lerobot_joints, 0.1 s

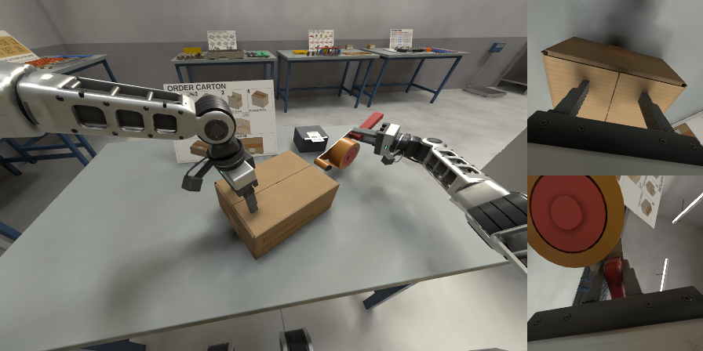R joints 50 47 -32 38 140 -58 -30, 646 -424 137, 79 61 -11, -20 42 89, 22. L joints 106 19 -108 102 100 -66 18, 416 -2 123, 8 -15 -99, 89 46 0, 80. Torso joints 331. Base. Head -8 42. Camera 122 -12 451, 74 -10 -67, -14 -99 0
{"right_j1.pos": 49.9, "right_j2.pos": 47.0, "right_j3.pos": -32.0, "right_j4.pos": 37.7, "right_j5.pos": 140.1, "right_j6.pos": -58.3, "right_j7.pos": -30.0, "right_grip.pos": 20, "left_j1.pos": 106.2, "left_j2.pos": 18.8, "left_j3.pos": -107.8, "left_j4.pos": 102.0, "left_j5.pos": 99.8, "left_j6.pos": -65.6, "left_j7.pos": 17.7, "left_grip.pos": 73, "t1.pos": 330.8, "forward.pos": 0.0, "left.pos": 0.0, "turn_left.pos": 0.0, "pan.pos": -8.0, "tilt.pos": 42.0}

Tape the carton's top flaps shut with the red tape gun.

{"right_j1.pos": 44.2, "right_j2.pos": 47.8, "right_j3.pos": -30.1, "right_j4.pos": 44.8, "right_j5.pos": 141.5, "right_j6.pos": -54.3, "right_j7.pos": -30.6, "right_grip.pos": 11, "left_j1.pos": 105.5, "left_j2.pos": 18.5, "left_j3.pos": -108.4, "left_j4.pos": 101.7, "left_j5.pos": 99.0, "left_j6.pos": -64.8, "left_j7.pos": 18.0, "left_grip.pos": 73, "t1.pos": 330.6, "forward.pos": 0.0, "left.pos": 0.1, "turn_left.pos": 0.0, "pan.pos": -8.0, "tilt.pos": 42.0}
